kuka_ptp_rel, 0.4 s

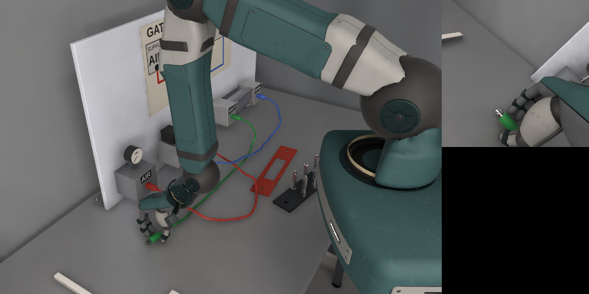R joints 27 64 121 -44 8, 465 -181 15, 6 7 -100, 84 -54 1, 27, tips 15 26 124, 21 68 126, 4 68 125. Torso joints 860. Base. Camera 306 497 713, 1 -83 -55, -100 -1 0

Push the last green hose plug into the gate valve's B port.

GRIP(16.8)
SET_thumb({thumb_x 0.6, thumb_y 6.1, thumb_z -1.0})
SET_index({index_x 0.0, index_y -5.2, index_z -1.0})
SET_middle({middle_x 0.0, middle_y -2.9, middle_z -0.5})
